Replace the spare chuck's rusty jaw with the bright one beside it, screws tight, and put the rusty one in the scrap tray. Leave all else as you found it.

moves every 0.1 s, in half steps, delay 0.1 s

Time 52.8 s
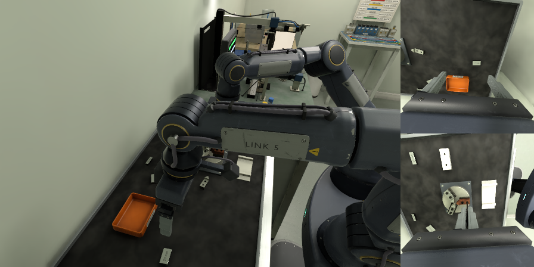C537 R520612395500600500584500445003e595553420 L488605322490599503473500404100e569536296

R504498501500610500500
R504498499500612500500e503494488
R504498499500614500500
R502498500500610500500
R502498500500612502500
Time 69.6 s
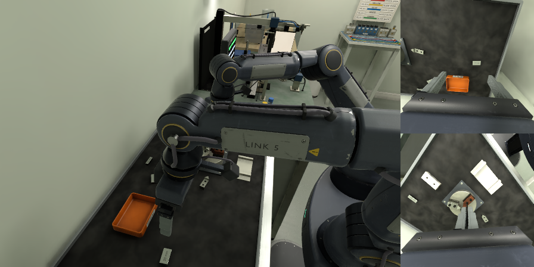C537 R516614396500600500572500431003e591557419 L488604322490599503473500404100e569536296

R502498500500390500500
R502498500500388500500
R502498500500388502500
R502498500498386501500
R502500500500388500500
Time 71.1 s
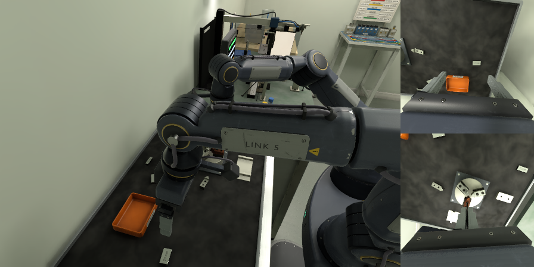C537 R516614396500600500489500599003e588563427 L488605321490599503473500404100e569536296

R502496500
R502490500500508500500
R502488500500546500500
R504490501500588500500
R504496501500606500500
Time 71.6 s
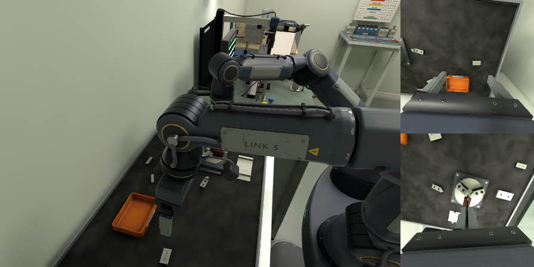C537 R516612396500600500511500599003e588562425 L488604322490599503473500404100e569536296

R504498501500612500500e504494493
R502498500500612500500
R504500501500610500500
R504498499500612500500
R504498501500614500500
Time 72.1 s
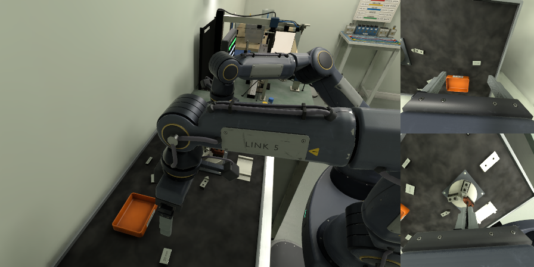C537 R516612396500600500591500543003e590559422 L488605322490599503473500404100e569536296

R502498500500610500500
R504498501500612500500
R504498501500612500500
R504498501500612500500
R504498501500610500500
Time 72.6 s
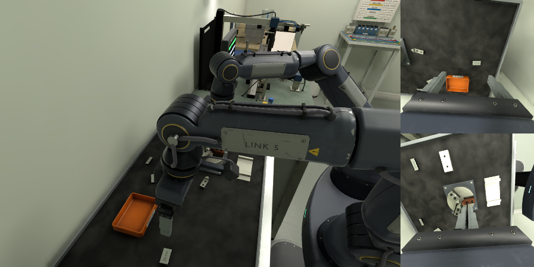C537 R516612396500600500583500444003e592556418 L488604322490599503473500404100e569536296

R504498499500610500500
R504498499500612500500e501496490
R502498500500610500500
R502500500500612500500
R504500501500610500500
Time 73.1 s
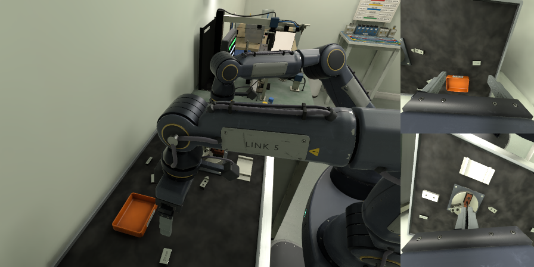C537 R516612396500600500486500401003e592554414 L488605322490599503473500404100e569536296

R504498501500612502500
R502498500500610502500
R502498500500610500500
R502498500500612500500
R504498501500610500500
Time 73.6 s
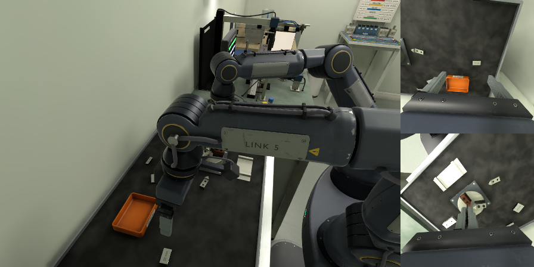C537 R516612396500600500413500451003e593552409 L488605322490599503473500404100e569536296

R504498501500610500500
R504500501500610502500
R502502500500604502500
R502504500500568500500
R502506500500526500500
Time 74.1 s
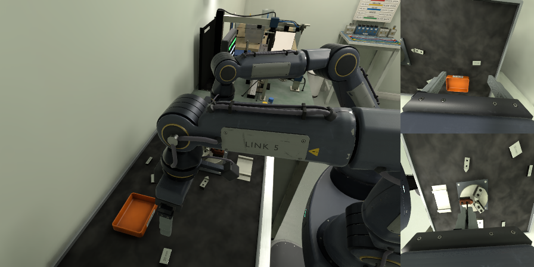C537 R516613396500600500410500543003e594551405 L488604322490599503473500404100e569536296

hold
R504504501
hold
R502498500500500500500
hold
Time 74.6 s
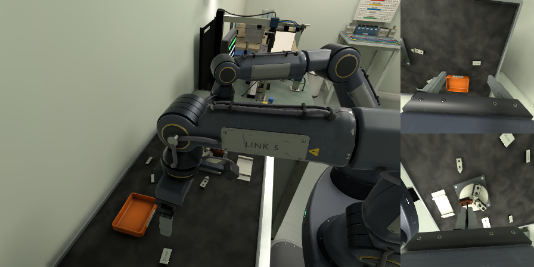C537 R516614396500600500412500548003e594551404 L488605322490599503473500404100e569536296

hold
R504498501500454502500
R504498501500410502500
R504498501500388500500
R502498500500388500500
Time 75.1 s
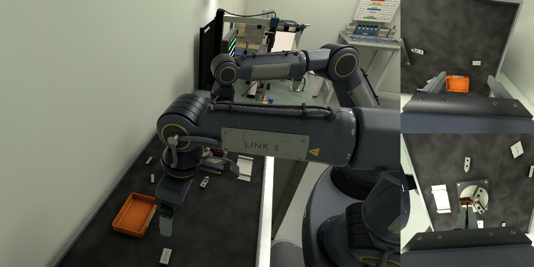C537 R516614396500600500400500508003e594551407 L488604322490599503473500404100e569536296

R502498500500388500500e493510527
R504498501500388500500
R504498501500390502500
R502498500500388502500
R502498500500390500500
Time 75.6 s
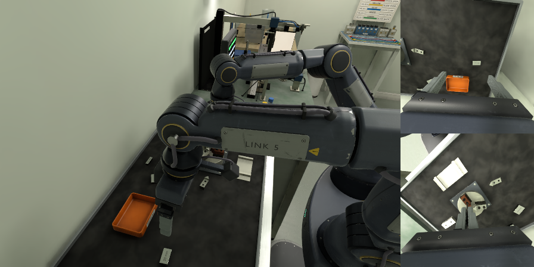C537 R516614396500600500441500419003e593553413 L488604322490599503473500404100e569536296

R502498500500388500500
R502498500500386500500
R502498500500388502500
R502498500500390502500
R502498500500386502500
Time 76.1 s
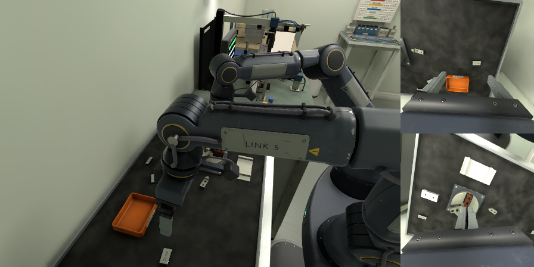C537 R516614396500600500538500408003e592555417 L488605322490599503473500404100e569536296

R502498500500390500500
R502498500500390500500
R502498500500386502500
R502498500498388501500e493516521
R502498500500390500500
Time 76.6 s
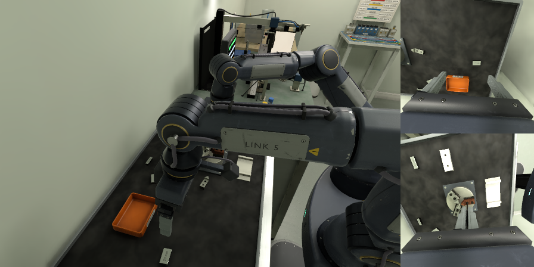C537 R516614396500600500599500484003e590558421 L488605321490599503473500404100e569536296

R502500500500388500500
R502500500500386502500
R502500500500386502500
R502502500500388502500
R502502500500390500500
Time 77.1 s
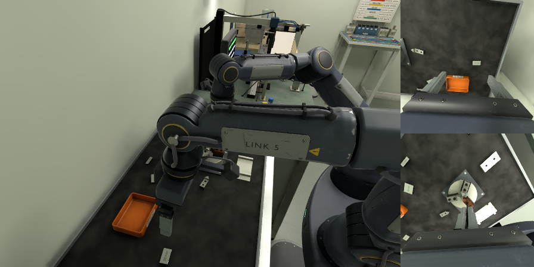C537 R516613396500600500565500576003e589561424 L488604322490599503473500404100e569536296

R502502500500388500500
R502502500500396500500e492520515
R502502500500432500500
R502502500498476500500
hold
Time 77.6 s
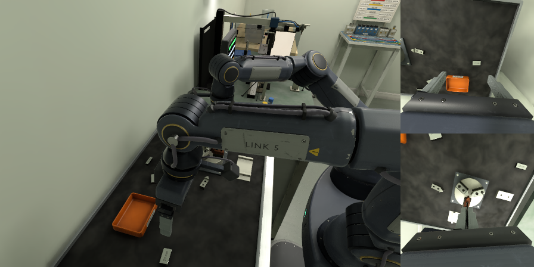C537 R516613396500600500490500599003e587565426 L488605322490599503473500404100e569536296

R504502501500500502500
hold
hold
R502496500
R502490500500510500500
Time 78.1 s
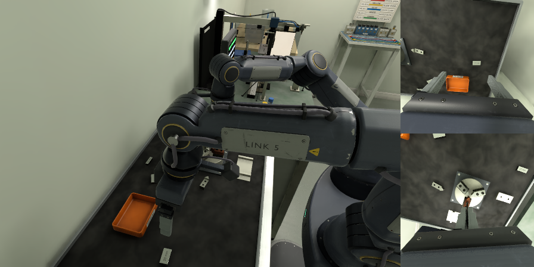C537 R516613396500600500489500599003e588564427 L488605322490599503473500404100e569536296

R502488500500546500500
R504490501500586502500
R504496499500608502500
R504498501500610500500
R502498500500612500500
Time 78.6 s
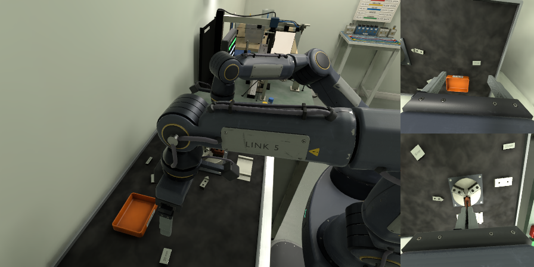C537 R516612396500600500550500587003e589561424 L488604322490599503473500404100e569536296

R504500501500610500500
R504500501500614500500
R504498501500612500500
R504496501500610500500e500494492
R504498501500612500500
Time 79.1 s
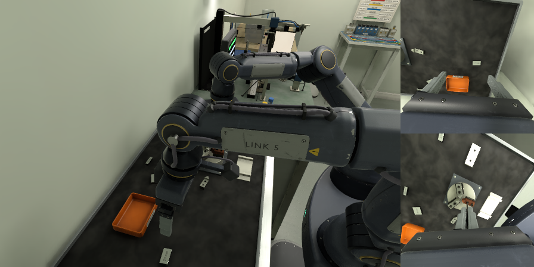C537 R516612396500600500600500493003e591558421 L488604321490599503473500404100e569536296

R504500501498612500500
R504498501500612500500
R504498501500610500500
R502498500500610500500
R502498499500612500500
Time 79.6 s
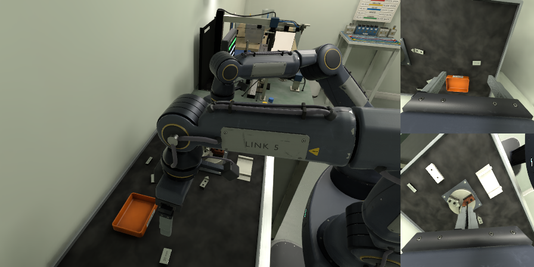C537 R516612396500600500546500411003e592556417 L488605321490599503473500404100e569536296

R504498499500612500500
R504498501500612502500
R504498501500614502500
R502498499500612500500
R502498500500610500500
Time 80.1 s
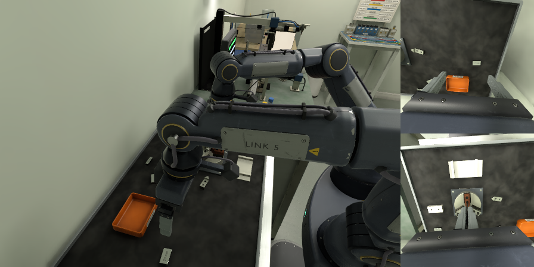C537 R516612396500600500448500414003e593553412 L488604322490599503473500404100e569536296

R502500500500612500500
R504500501500612500500e501500490
R504498501500612502500
R504498501500610502500
R502498500500610500500
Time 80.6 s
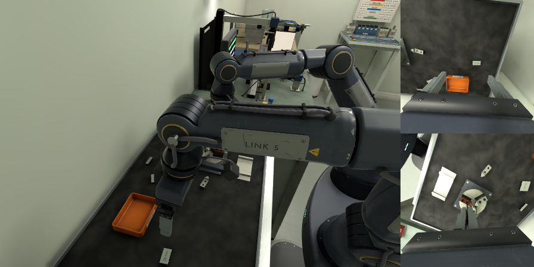C537 R516612396500600500401500490003e594552408 L488605322490599503473500404100e569536296

R502500500500604500500
R502504500500566500500
R504506501
R504506501
R504504501500500502500
